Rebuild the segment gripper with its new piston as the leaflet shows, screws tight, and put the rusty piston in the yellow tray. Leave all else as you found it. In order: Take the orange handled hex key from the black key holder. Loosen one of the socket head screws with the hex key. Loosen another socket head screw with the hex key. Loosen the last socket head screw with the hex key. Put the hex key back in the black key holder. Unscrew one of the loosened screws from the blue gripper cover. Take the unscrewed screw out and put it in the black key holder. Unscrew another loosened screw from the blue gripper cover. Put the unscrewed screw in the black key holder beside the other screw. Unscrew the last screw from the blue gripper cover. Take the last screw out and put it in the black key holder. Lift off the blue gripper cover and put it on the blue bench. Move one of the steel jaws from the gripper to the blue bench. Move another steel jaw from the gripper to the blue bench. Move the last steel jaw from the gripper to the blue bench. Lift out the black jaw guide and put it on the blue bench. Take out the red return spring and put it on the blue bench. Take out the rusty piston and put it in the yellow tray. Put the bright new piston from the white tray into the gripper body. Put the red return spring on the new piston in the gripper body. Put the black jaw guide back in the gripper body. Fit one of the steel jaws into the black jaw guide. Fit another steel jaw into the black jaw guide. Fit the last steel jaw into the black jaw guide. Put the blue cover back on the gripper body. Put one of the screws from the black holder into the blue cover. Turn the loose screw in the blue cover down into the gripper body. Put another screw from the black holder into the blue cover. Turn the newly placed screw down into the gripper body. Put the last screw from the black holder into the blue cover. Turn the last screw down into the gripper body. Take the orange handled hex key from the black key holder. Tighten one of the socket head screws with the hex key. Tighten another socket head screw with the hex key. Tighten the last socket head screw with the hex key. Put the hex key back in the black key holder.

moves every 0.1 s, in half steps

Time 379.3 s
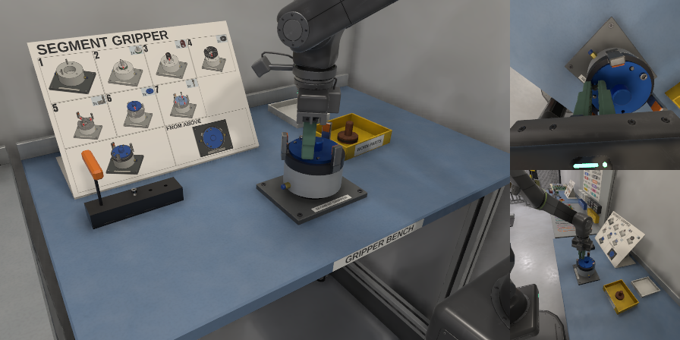C530 R524588412500600500521500598009e577470365

R500498500500606500500
R500498500500606500500
R500498500500606500500
R500498500501606501500
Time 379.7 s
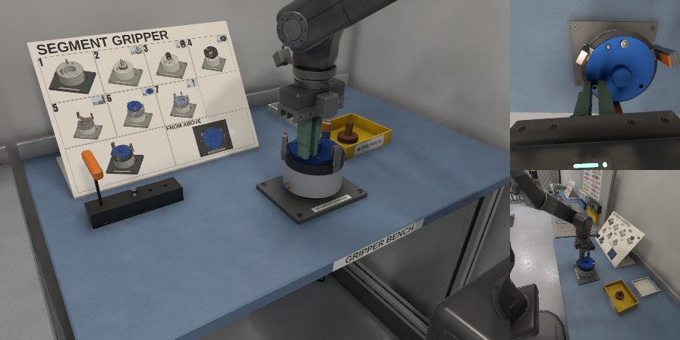C530 R524588412500600500584500554009e577470365

R500498500501606501500
R500498500500606500500
R500498500500606500500
R500498500500606500500
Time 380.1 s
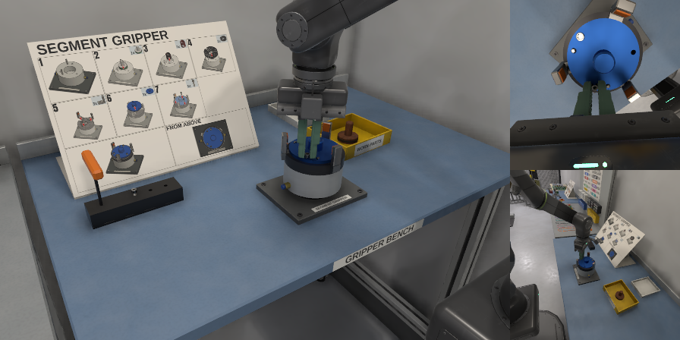C530 R524588412501600500598499478009e577470365

R500498500501606501500
R500498500501606501500
R500498500501606501500
R500498500499606501500
